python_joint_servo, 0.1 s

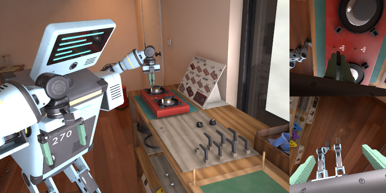R joints 137 45 -76 125 -62 104 -95, 352 -175 1110, 0 0 -100, 0 -100 0, 110. L joints -61 44 113 104 94 -114 101, 64 677 1059, 0 0 -100, 73 68 0, 8. Torso joints 406. Base. Camera 929 -491 1479, -59 74 -33, 79 60 -8
right.servo_j([2.387, 0.788, -1.333, 2.185, -1.077, 1.807, -1.654])
right.gripper.move(0.110)
left.servo_j([-1.067, 0.767, 1.965, 1.808, 1.643, -1.986, 1.764])
left.gripper.move(0.008)
torso.move(0.406)
base.move(0.000, 0.000, 0.000)

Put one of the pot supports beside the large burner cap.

right.servo_j([2.386, 0.788, -1.333, 2.186, -1.077, 1.806, -1.654])
left.servo_j([-1.078, 0.742, 1.965, 1.719, 1.601, -1.979, 1.807])
left.gripper.move(0.000)
